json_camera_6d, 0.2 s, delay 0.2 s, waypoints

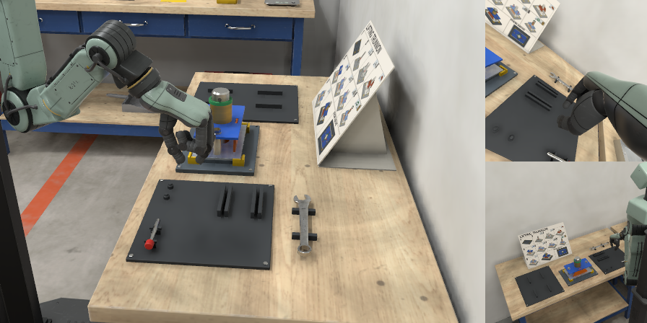R -103 -10 1094, 2 88 48, 100 2 -8, 8, tips 20 36 147, 21 75 148, 8 53 88, -14 48 79. Base. Camera 1512, 1 -88 -47
{"arm": {"position": [-0.103, -0.010, 1.094], "rotation": [0.079, -0.483, 0.872, 0.997, 0.023, -0.077], "gripper": 0.008, "thumb": [0.020, 0.036, 0.147], "index": [0.021, 0.075, 0.148], "middle": [0.008, 0.053, 0.088], "ring": [-0.014, 0.048, 0.079]}, "base": [0.000, 0.000, 0.000]}

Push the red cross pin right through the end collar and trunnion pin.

{"arm": {"position": [-0.145, 0.073, 1.057], "rotation": [0.077, -0.478, 0.875, 0.997, 0.022, -0.076], "gripper": 0.015, "thumb": [0.020, 0.032, 0.148], "index": [0.020, 0.080, 0.150], "middle": [0.008, 0.052, 0.090], "ring": [-0.013, 0.048, 0.080]}, "base": [0.000, 0.000, -0.001]}
